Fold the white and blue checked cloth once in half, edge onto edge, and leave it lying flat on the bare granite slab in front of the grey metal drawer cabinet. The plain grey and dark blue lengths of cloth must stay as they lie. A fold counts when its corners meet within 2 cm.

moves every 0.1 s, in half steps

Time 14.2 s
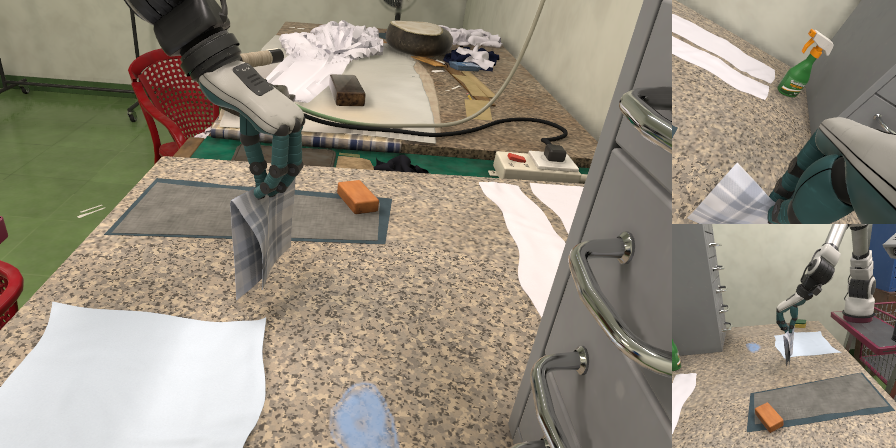C529 R483567391500600500594500465000t515537625i520549625m507552626r488547622e400453350

hold
hold
hold
hold
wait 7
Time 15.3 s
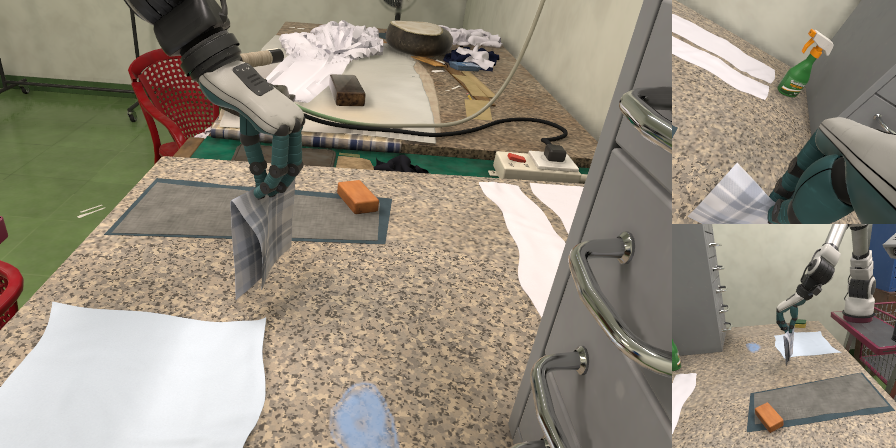C529 R483567391500600500594500465000t515537625i520549625m507552626r488547622e400453350

hold
hold
hold
hold
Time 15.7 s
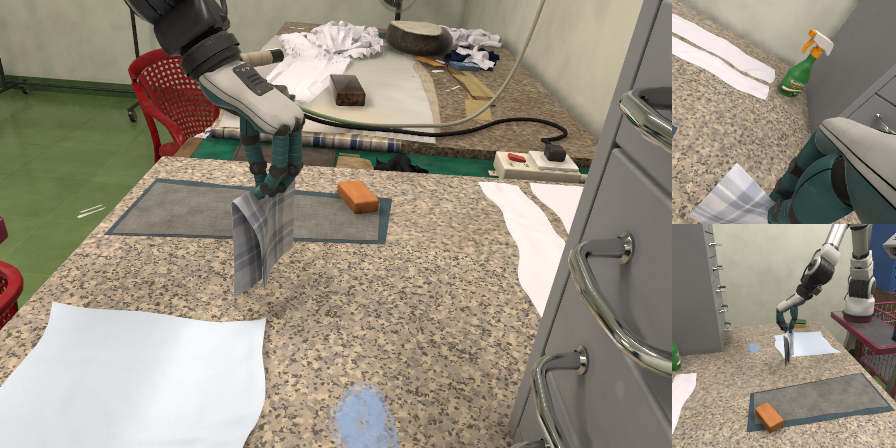C529 R483567391500600500594500465000t515537625i520549625m507552626r488547622e400453350

hold
hold
hold
hold
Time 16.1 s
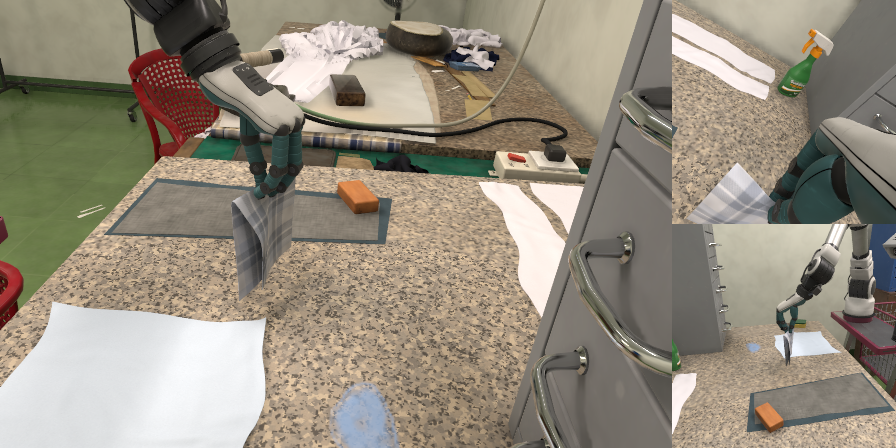C529 R483567391500600500594500465000t515537625i520549625m507552626r488547622e400453350

hold
hold
hold
hold
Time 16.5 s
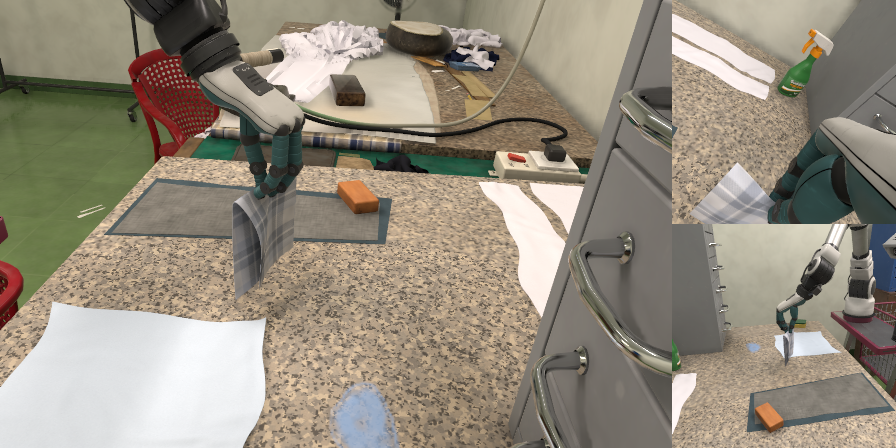C529 R483567391500600500594500465000t515537625i520549625m507552626r488547622e400453350

hold
hold
hold
hold
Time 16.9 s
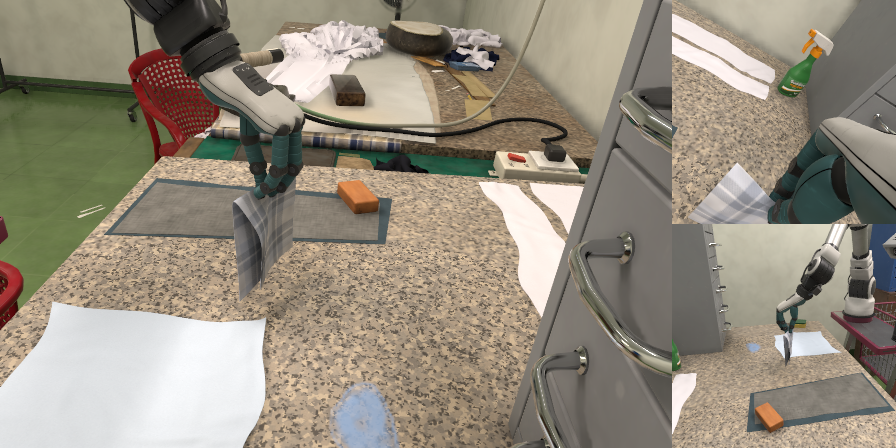C529 R483567391500600500594500465000t515537625i520549625m507552626r488547622e400453350

hold
hold
hold
hold
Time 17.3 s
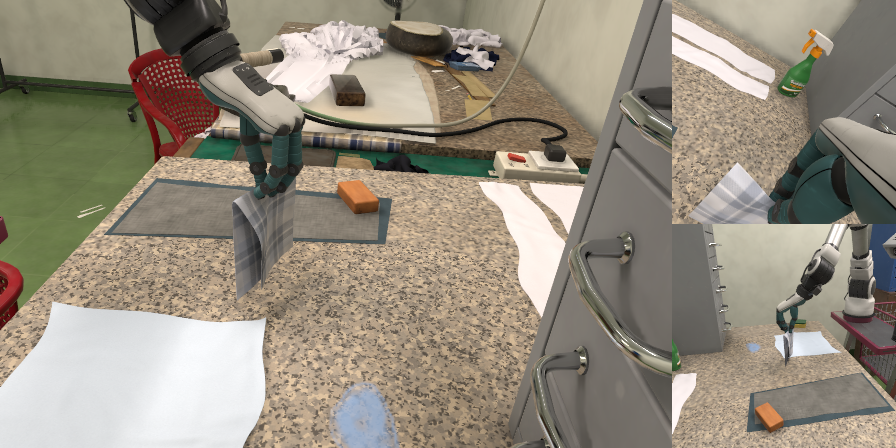C529 R483567391500600500594500465000t515537625i520549625m507552626r488547622e400453350

hold
hold
hold
R515514493
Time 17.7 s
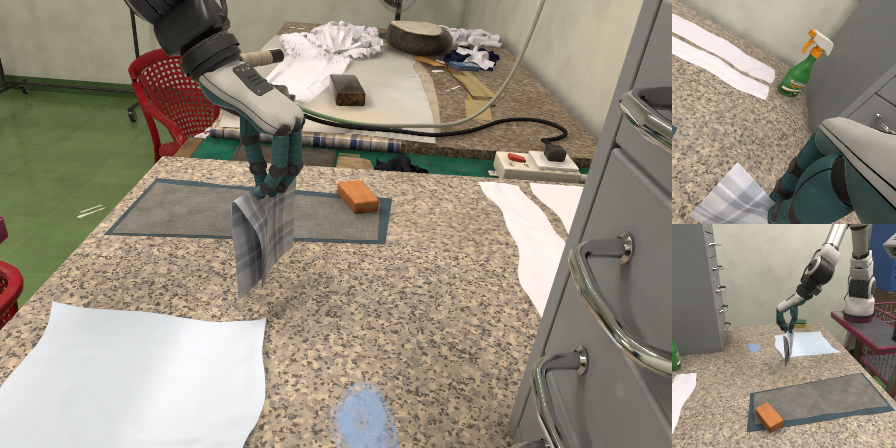C529 R483567391500600500594500465000t515537625i520549625m507552626r488547622e400453350

R533528485
R544530480500498500500
R549524480
R553522480
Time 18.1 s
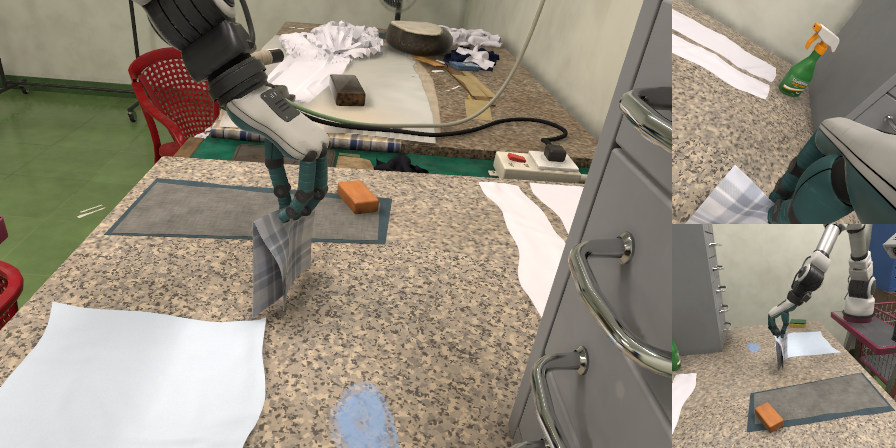C529 R492573387500600500594500466000t515537625i520549625m507552626r488547622e407457352

R554524481e543524502
R555526479e545526501
R551526481e542528503
R550528482e541528506
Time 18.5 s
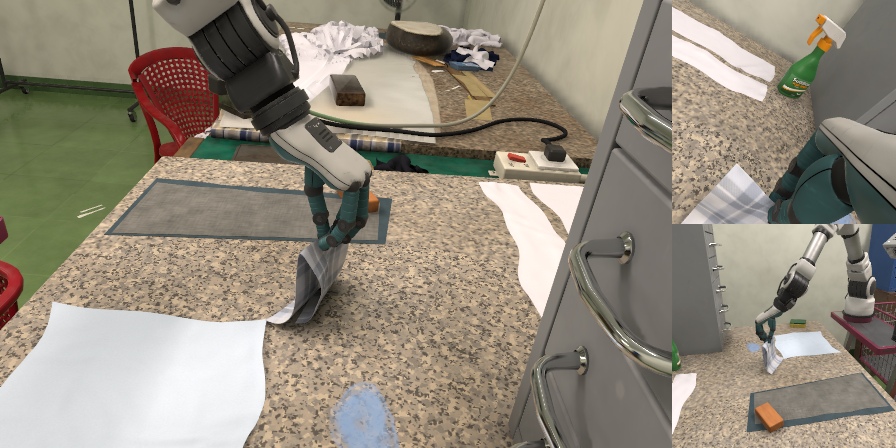C529 R503579383499600500594501466000t515537625i520549625m507552626r488547622e416463353

R550532482e541532506
R548534483e541532506
R547534481e541534506
R549534480e540536504
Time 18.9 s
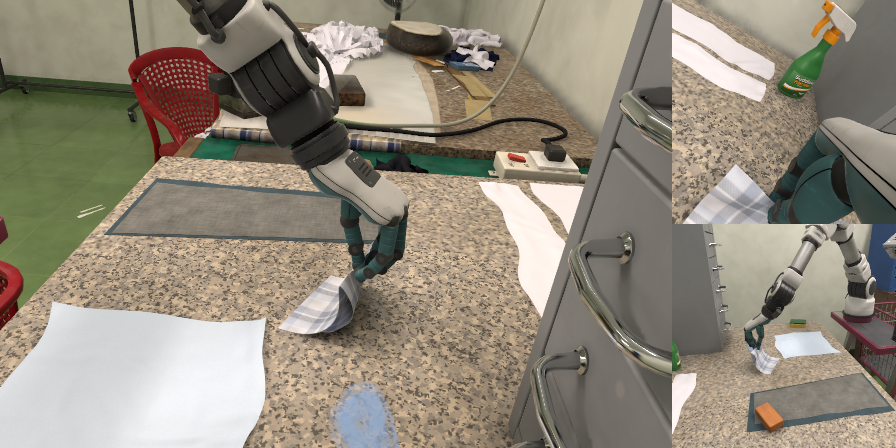C529 R514587379499600500594501466000t515537625i520549625m507552626r488547622e425469354

R548532483e540536504
R547536481e540538501
R545536485e539540500
R546534484e538540498
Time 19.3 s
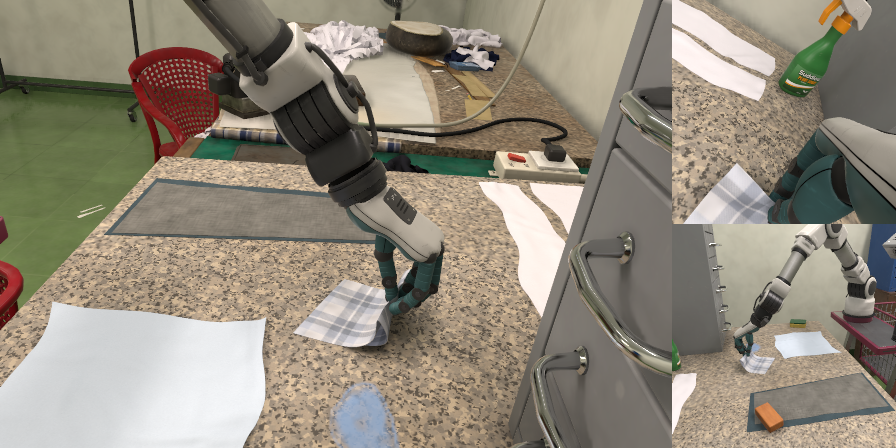C529 R524595375499600500594501466000t515537625i520549625m507552626r488547622e433477354

R545530482501500497500e537540496
R544522483
R536512485
R519504493
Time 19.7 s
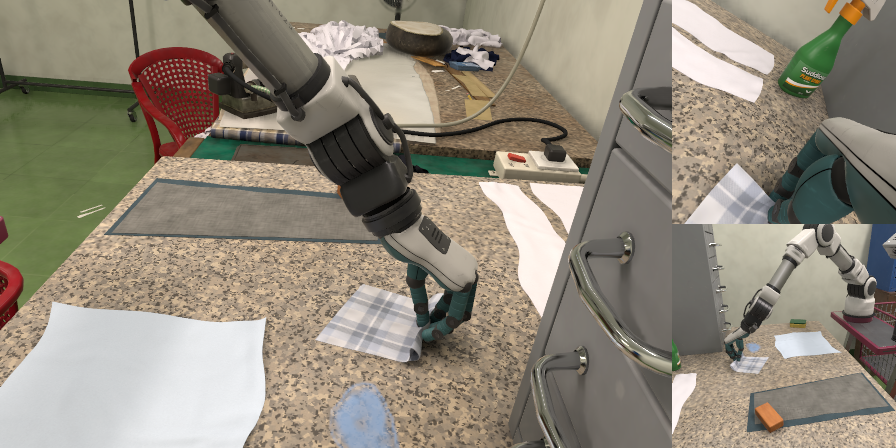C529 R533600372500600500594500466000t515537625i520549625m507552626r488547622e440484352

hold
hold
R498496501
hold
Rt503529487i499487494m498493495r500504500
